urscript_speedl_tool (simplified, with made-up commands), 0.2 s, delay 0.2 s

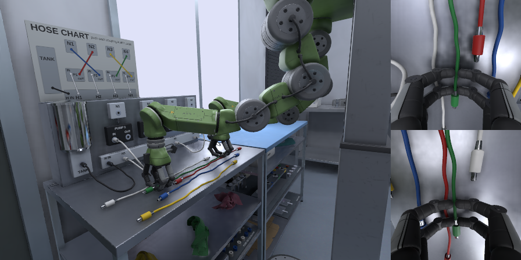R 110 315 936, 2 100 2, -77 0 64, 2, tips 18 -11 128, 18 7 128, -18 9 128, -18 -10 129. L -143 315 632, -2 100 -2, 75 0 -66, 3, tips 18 10 131, 18 -9 131, -18 -11 132, -18 9 132. Base. Camera 1163, -1 18 98, 100 5 0

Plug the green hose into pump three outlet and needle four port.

right: speedl(in_tool([0.000, 0.000, 0.000, 0.00, 0.00, 0.00]), a=5)
right: rq_move(255)
right: set_thumb([0.000, 0.000, 0.000])
right: set_index([0.000, 0.000, 0.000])
right: set_middle([0.000, 0.000, 0.000])
right: set_ring([0.000, 0.000, 0.000])
left: speedl(in_tool([0.000, 0.000, 0.000, 0.00, 0.00, 0.00]), a=5)
left: rq_move(255)
left: set_thumb([0.000, 0.006, -0.013])
left: set_index([0.000, 0.021, -0.018])
left: set_middle([0.000, 0.039, -0.016])
left: set_ring([0.000, -0.042, -0.017])
set_base([0.000, 0.000, 0.00])
